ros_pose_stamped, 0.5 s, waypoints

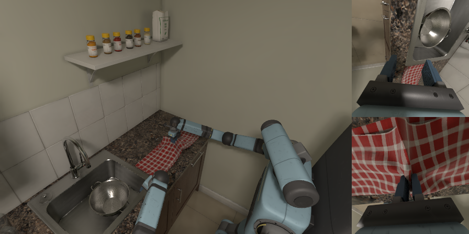R 759 -295 988, 1 0 -100, 0 -100 0, 11. L 584 218 1089, 43 0 -91, 91 1 43, 60. Camera 200 655 1921, 42 -72 -54, -84 -53 6
right_pose: {position: {x: 0.7586, y: -0.2952, z: 0.9880}, orientation: {x: -1.000, y: -0.002, z: -0.003, w: 0.001}}
right_gripper: {position: 0.0113}
left_pose: {position: {x: 0.5843, y: 0.2181, z: 1.0887}, orientation: {x: 0.687, y: 0.693, z: 0.153, w: 0.155}}
left_gripper: {position: 0.0599}

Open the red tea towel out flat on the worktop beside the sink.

right_pose: {position: {x: 0.7587, y: -0.2962, z: 1.0079}, orientation: {x: -1.000, y: -0.001, z: -0.001, w: 0.001}}
right_gripper: {position: 0.0069}
left_pose: {position: {x: 0.5840, y: 0.2183, z: 1.0886}, orientation: {x: 0.687, y: 0.693, z: 0.153, w: 0.155}}
